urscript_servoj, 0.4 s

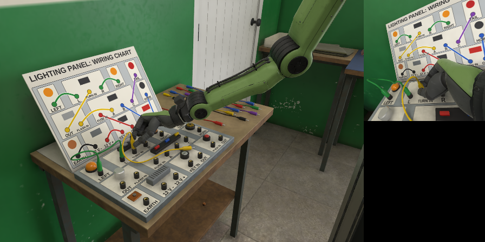R joints 7 14 56 -3 80, 571 -291 876, 66 44 -62, 57 -82 2, 0, tips 19 36 124, 16 56 126, 6 45 63, -10 43 56. Torso joints 913. Camera 551 445 1332, -15 -87 -47, -99 16 1
servoj([0.1247, 0.2436, 0.9729, -0.0521, 1.3961])
rq_move(255)
set_thumb([0.019, 0.036, 0.124])
set_index([0.016, 0.056, 0.126])
set_middle([0.006, 0.045, 0.063])
set_ring([-0.010, 0.043, 0.056])
set_torso([0.913])

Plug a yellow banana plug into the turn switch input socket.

servoj([0.1376, 0.2363, 0.9311, -0.0379, 1.3878])
set_thumb([0.020, 0.064, 0.112])
set_index([0.022, 0.027, 0.112])
